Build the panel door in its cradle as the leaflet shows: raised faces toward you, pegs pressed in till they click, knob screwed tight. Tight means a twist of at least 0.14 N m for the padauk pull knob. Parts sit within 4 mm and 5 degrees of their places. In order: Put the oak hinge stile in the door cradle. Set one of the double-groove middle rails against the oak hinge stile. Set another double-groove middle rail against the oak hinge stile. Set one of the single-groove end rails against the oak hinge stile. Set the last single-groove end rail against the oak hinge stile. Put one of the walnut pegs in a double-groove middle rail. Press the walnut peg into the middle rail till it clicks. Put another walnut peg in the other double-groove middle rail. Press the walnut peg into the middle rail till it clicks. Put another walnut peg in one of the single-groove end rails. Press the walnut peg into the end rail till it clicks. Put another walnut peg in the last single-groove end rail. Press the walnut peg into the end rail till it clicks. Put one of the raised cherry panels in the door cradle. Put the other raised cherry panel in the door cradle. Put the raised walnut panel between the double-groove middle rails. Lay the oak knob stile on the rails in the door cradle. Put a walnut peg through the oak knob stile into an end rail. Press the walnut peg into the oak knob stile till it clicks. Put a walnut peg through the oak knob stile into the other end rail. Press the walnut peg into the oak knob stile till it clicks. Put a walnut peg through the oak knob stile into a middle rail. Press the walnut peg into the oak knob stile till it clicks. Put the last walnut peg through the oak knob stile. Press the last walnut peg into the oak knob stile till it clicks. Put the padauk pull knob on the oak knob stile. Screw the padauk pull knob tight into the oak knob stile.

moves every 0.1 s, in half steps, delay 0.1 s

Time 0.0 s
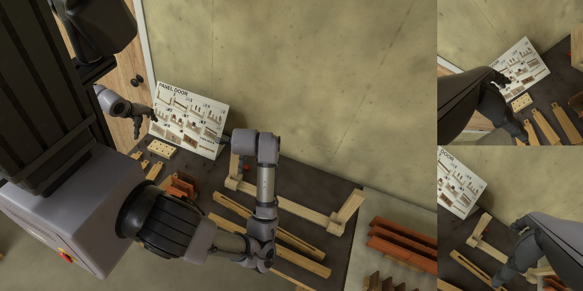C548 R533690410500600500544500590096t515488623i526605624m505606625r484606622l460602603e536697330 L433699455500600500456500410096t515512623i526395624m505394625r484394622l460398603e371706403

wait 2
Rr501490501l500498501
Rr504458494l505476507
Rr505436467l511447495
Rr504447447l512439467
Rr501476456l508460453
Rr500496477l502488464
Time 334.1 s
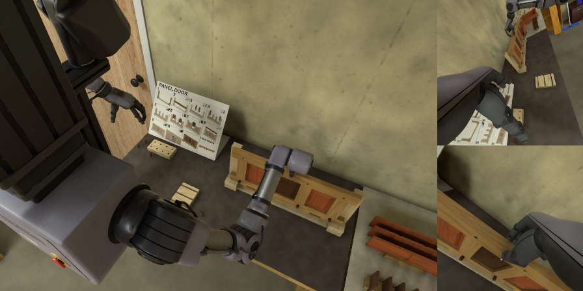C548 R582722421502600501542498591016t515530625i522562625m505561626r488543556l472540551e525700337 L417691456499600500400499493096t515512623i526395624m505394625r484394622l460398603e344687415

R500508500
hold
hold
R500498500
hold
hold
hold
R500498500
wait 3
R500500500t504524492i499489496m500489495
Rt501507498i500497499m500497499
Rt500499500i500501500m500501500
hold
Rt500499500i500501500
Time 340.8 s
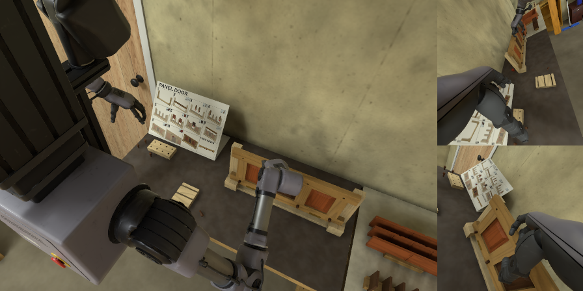C548 R555722411505598520479481596030t515516609i524578611m505544575r489540566l473538559e525704310 L417691456499600500400499493096t515512623i526395624m505394625r484394622l460398603e344687415

R435550482510456495500t500505499i499494499
R435552484510458497500t500503500i499495500
R437550486510458497500
R439550488510458497500
R438552490510460497500t500501500i500499500
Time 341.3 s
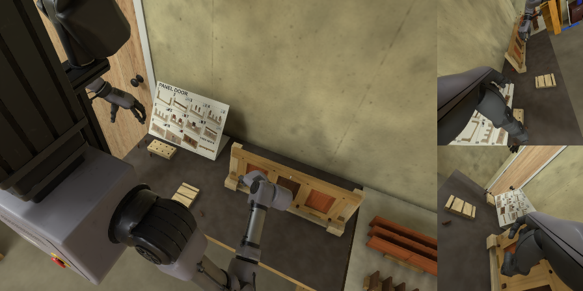C548 R535737406499595532438474574015t515525608i523567610m505544575r489540566l473538559e517707303 L417691456499600500400499493096t515512623i526395624m505394625r484394622l460398603e344687415

R440552494510460495500
R440556496510458495500t500499500i500499500
R442556499510458495500t501503499i500494498m500500498r500500499l500500499
R442556499508458494500t500501500i500499500m500500499r500500501l500500501
R440556498508458494500i500501500
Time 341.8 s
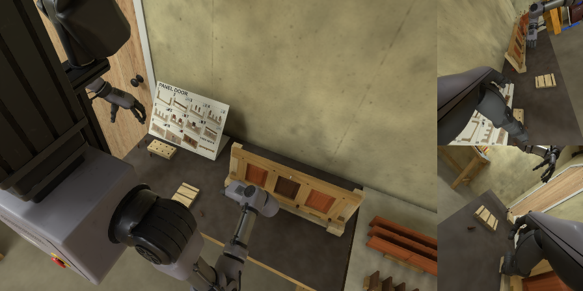C548 R520750406491592539416472546014t515526608i523565609m505544574r489540566l473538559e508711308 L417691456499600500400499493096t515512623i526395624m505394625r484394622l460398603e344687415

R442556499510460495500m500500501r500500501l500500501
R444558497510460495500
R446560497508460494500
R444562497508458492500
R446558497508460492500
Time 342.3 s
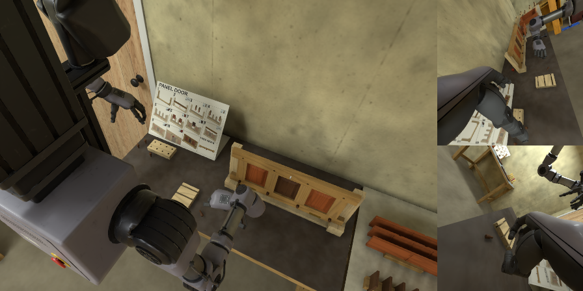C548 R502768405479588542403475504013t515527608i523566609m505544574r489540567l473538560e494714322 L417691456499600500400499493096t515512623i526395624m505394625r484394622l460398603e344687415

R452552495508466494500
R460544498506472496500
R474530498504480498500
R486514499502490498500
R494506498500496498500
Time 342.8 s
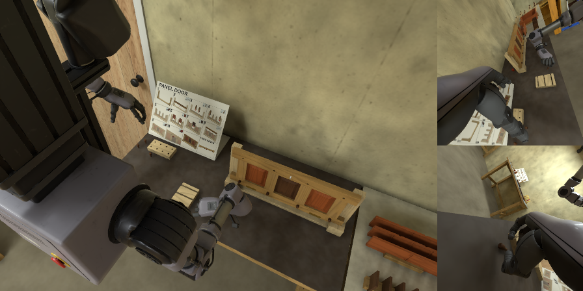C548 R491779405471586542405479476013t515527608i523566609m505544574r489540567l473538560e489713330 L417691456499600500400499493096t515512623i526395624m505394625r484394622l460398603e344687415

hold
hold
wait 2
R500504502
R500512504500498500500
R500518506
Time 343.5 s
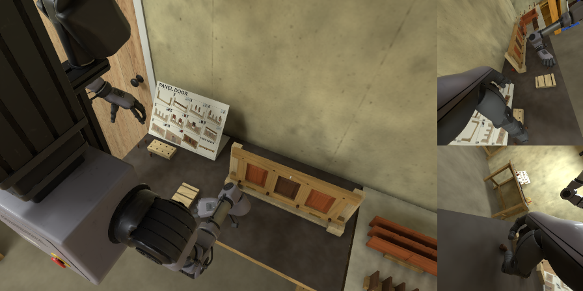C548 R491780404471586541405480476013t515527608i523566609m505544574r489540567l473538560e489713331 L417691456499600500400499493096t515512623i526395624m505394625r484394622l460398603e344687415

R500520506
R500518504
R500512502
R500508500
hold
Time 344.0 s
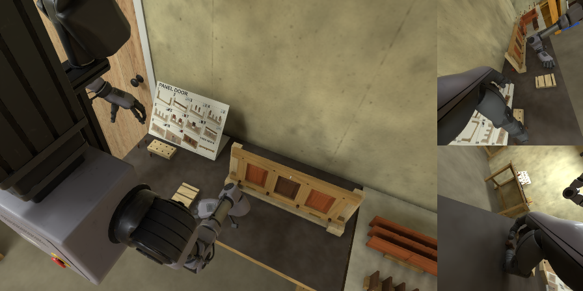C548 R491784406471586541405480475011t515529607i523566609m505544574r489540567l473538560e490712334 L417691456499600500400499493096t515512623i526395624m505394625r484394622l460398603e344687415

Rt501502502i500497500
Rt501503502i500495500
Rt501503502
Ri500495500
Rt501501501i500495500
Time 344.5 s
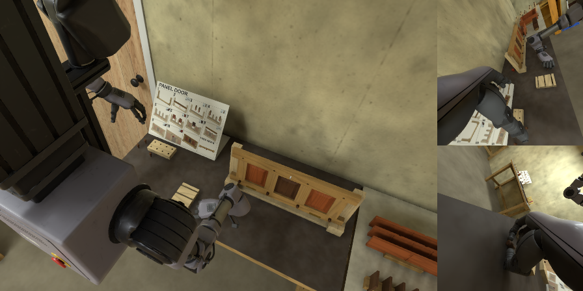C548 R491784406471586541405480475006t514532607i522561609m505544574r489540567l473538560e490713334 L417691456499600500400499493096t515512623i526395624m505394625r484394622l460398603e344687415

Rt501501501i500495500
Rt501502501i499495500
Rt501503501i500499500
Rt501500500i500498499m500500499r500500499l500500499
Rt502503498i500496497m500500497r500500497l500500497
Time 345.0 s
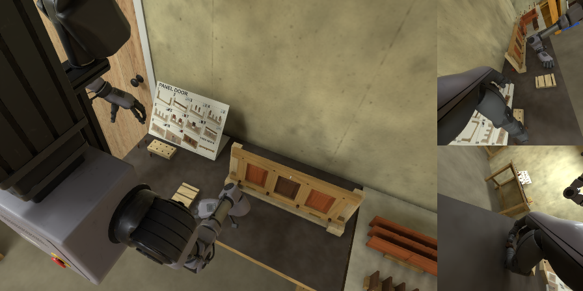C548 R491784406471586541405480475002t514533608i522557610m505544574r489540566l473538560e490712334 L417691456499600500400499493096t515512623i526395624m505394625r484394622l460398603e344687415

Rt502505498i499493496
Rm500500497r500500497
Rt502507498m500500497r500500497l500500498
R498500498m500500497r500500497l500500498
R498492498500498502500i499493497m500500497r500500497l500500498
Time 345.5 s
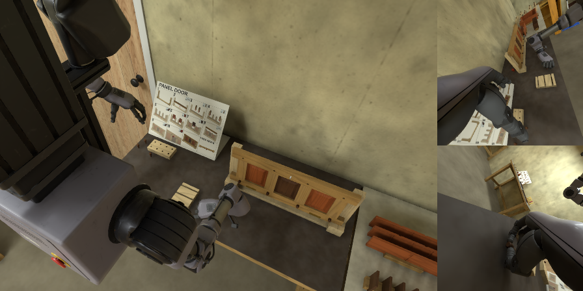C548 R491784406471586541405480475001t514534607i522556609m505544570r489540562l473538556e490712334 L417691456499600500400499493096t515512623i526395624m505394625r484394622l460398603e344687415

R500480498500500502500t502505499i500494498m500500497r500500497l500500498
R506464498t501502500i500496499m500500497l500500498
R518454497498504502500i500497499m500500497r500501498l500501498
R538450496498510502500i500497498
R560448496500516500500t501504498i500496497r500502499
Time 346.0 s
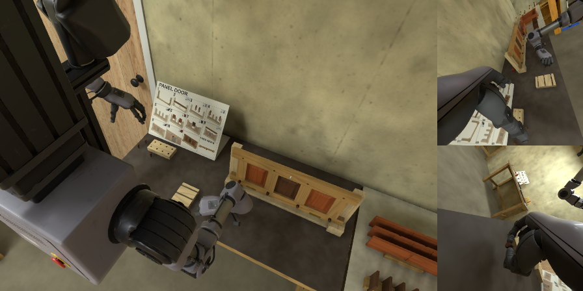C548 R494776405471586541405479477001t515533608i522556610m505544565r488540558l473538553e490713331 L417691456499600500400499493096t515512623i526395624m505394625r484394622l460398603e344687415

R578452495500522500500t501505498i500495497m500501499l500501499
R590454495500524502500m500501499r500501499
R598454496500526502500t501506498i499494497r500501499l500501499
R596454496502526500500t501507497i499493496m500500499l500501499
R595456494502526500500r500501499l500501499
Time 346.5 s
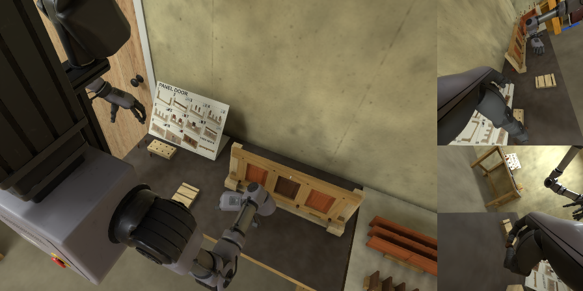C548 R517763404480587546402479498001t515534608i522556610m505545564r488542557l472539552e506712321 L417691456499600500400499493096t515512623i526395624m505394625r484394622l460398603e344687415

R599454494500528500500t501508497i499492496m500500499
R596456496500526500500
R596456496500526500500
R596456496500526498500
R596456496500526498500t502506498i499493496
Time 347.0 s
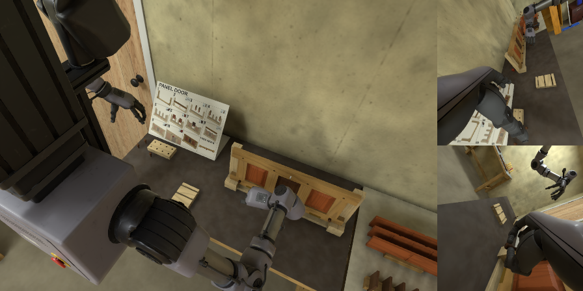C548 R544750402492587549405479523000t514535608i522555610m505545563r488543556l472540551e526703311 L417691456499600500400499493096t515512623i526395624m505394625r484394622l460398603e344687415

R598454496502526500500i500494496
R596454496502526500500t502503499i500496498
R596456496500528498500m500500501r500499501
R596456498500528498500i500497498m500500502l500499501
R594456498500526500500r500499502
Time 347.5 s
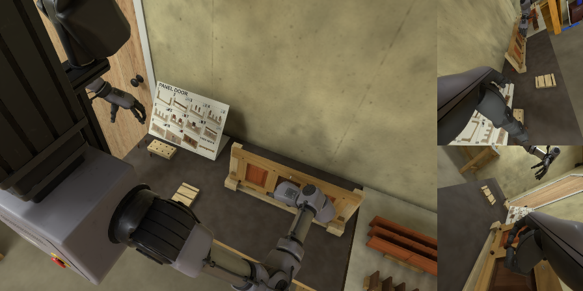C548 R572737401506587549414479546001t515534608i522555610m505545563r488543556l472540551e540692307 L417691456499600500400499493096t515512623i526395624m505394625r484394622l460398603e344687415

R584462501500522500500
R572472506500518498500m500499501l500500501
R551484513500512498500t501504498i500496498
R531494518t501505498
R515500517500504500500t501504498
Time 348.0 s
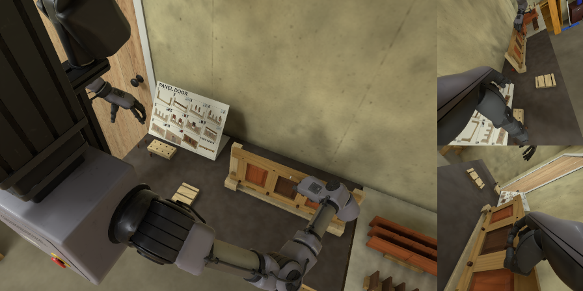C548 R592730403513587548422479559001t515534608i522555610m505544565r488542558l472539553e548685314 L417691456499600500400499493096t515512623i526395624m505394625r484394622l460398603e344687415

R507502510
R502502504
R500500502500500498500
R500500502
hold
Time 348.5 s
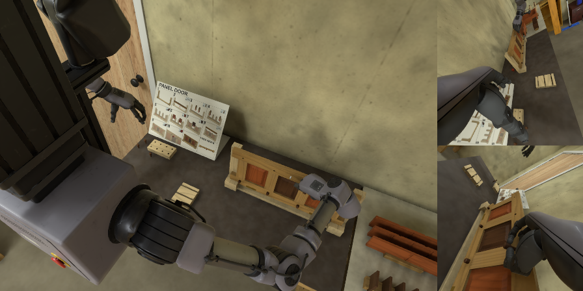C548 R593730404514587548423480560001t515534608i522555610m505544565r488542558l472539553e547685315 L417691456499600500400499493096t515512623i526395624m505394625r484394622l460398603e344687415

hold
R500498500500498500500
R500496502
R502494504500496500500
R502494504500494500500
R502494506
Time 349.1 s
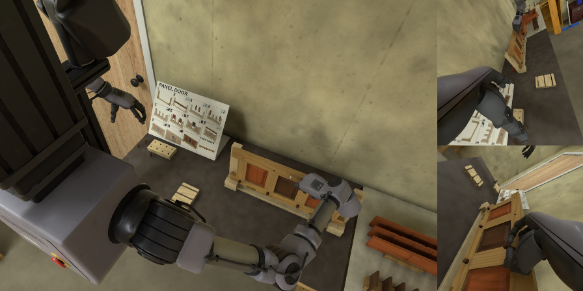C548 R593729405514587548422480559001t515534608i522555610m505544565r488542558l472539553e548684317 L417691456499600500400499493096t515512623i526395624m505394625r484394622l460398603e344687415

R502496506500498500500
R502500504
R502500504
R502500506
R502500506
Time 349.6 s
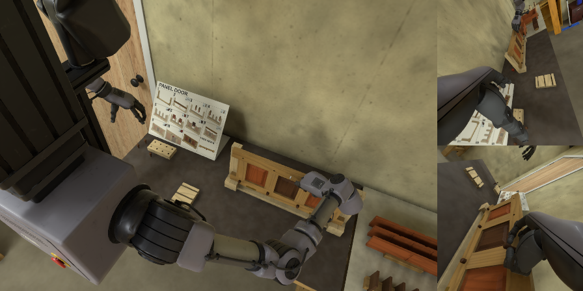C548 R593728406513587548421480557001t515534608i522555610m505544565r488542558l472539553e548684320 L417691456499600500400499493096t515512623i526395624m505394625r484394622l460398603e344687415

R502500506
R502500504
R504500504
R504500504
R502500506
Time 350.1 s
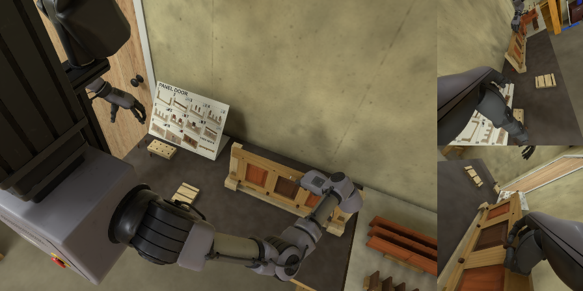C548 R594728408513587548421480557001t515534608i522555610m505544565r488542558l472539553e548683322 L417691456499600500400499493096t515512623i526395624m505394625r484394622l460398603e344687415

R502498506
Rt500504498
R500498500t500505498
Rm500501499r500500499l500500499
Rt500505498
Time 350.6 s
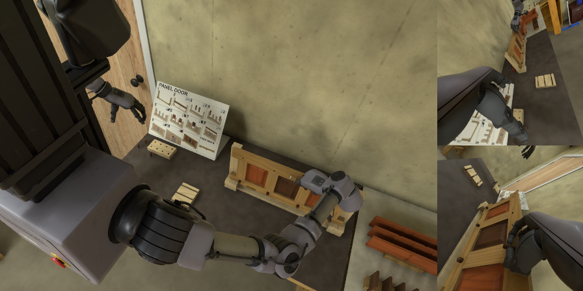C548 R594728408513587548421480557001t515534608i522555610m505544565r488542558l472539553e548683323 L417691456499600500400499493096t515512623i526395624m505394625r484394622l460398603e344687415

hold
hold
hold
R502500504t501503499i500497498
R504500508498500498500m500499501r500500501l500500501
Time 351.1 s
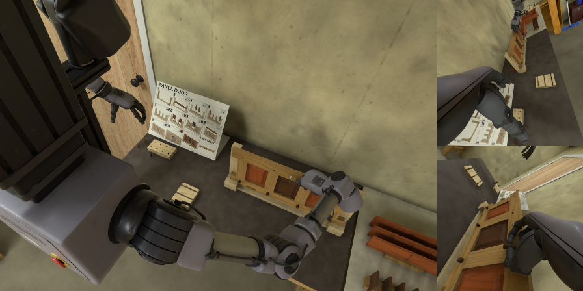C548 R594728408513587548421480557001t514534608i522555610m505545565r488542557l472539552e548683323 L417691456499600500400499493096t515512623i526395624m505394625r484394622l460398603e344687415

hold
Rt500503499
R500500500i500496498
Rt501505498i500495498m500501499r500500499l500500499
Rt501504498i500496498
